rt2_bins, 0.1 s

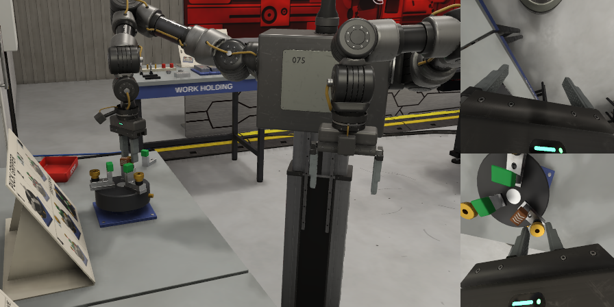R 214 -541 146, 0 0 -100, -42 -91 0, 33. L 534 87 256, 0 0 -100, 0 100 0, 110. Base. Camera 1514 97 651, -92 -23 -33, -25 97 1

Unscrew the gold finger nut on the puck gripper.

0 128 128 128 128 129 82 178 128 128 128 128 128 128 0 128 128 128
